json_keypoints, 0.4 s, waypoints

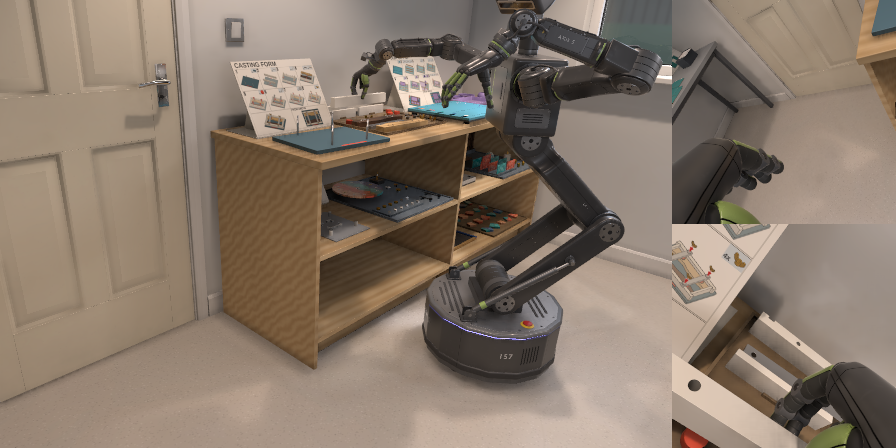R 561 -457 943, 0 0 -100, 75 -66 0, 17, tips 15 34 123, 24 66 125, 7 67 125, -9 40 60, -20 38 54. L 283 431 1057, 0 0 -100, -100 0 0, 96, tips 15 12 123, 21 -106 124, 4 -106 125, -13 -107 122, -28 -104 102. Base. Camera 570 1826 1254, 3 -93 -37, -100 -5 3
{"right": {"points": [560.4, -457.1, 1063.1, 546.7, -444.8, 943.0, 574.9, -469.5, 943.1], "thumb": [15.4, 34.2, 123.4], "index": [24.4, 66.4, 125.0], "middle": [7.4, 66.9, 124.7], "ring": [-9.4, 39.8, 59.6], "little": [-20.3, 38.1, 54.3]}, "left": {"points": [283.7, 430.8, 1176.9, 225.5, 431.4, 1057.0, 341.5, 431.3, 1056.8], "thumb": [15.1, 12.0, 123.1], "index": [21.1, -105.7, 124.2], "middle": [4.0, -106.2, 125.3], "ring": [-12.5, -106.9, 121.5], "little": [-28.1, -104.4, 102.2]}, "base": [0.0, 0.0, 0.000]}

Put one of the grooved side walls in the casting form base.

{"right": {"points": [570.5, -314.7, 1088.1, 562.1, -307.7, 968.1, 578.8, -323.0, 968.1], "thumb": [20.9, 71.7, 102.8], "index": [21.3, 46.8, 118.0], "middle": [5.1, 47.0, 116.3], "ring": [-9.6, 40.1, 59.3], "little": [-19.8, 38.0, 54.4]}, "left": {"points": [283.2, 431.1, 1176.8, 225.1, 431.7, 1056.9, 341.1, 431.6, 1056.8]}, "base": [-0.1, -0.1, 0.000]}
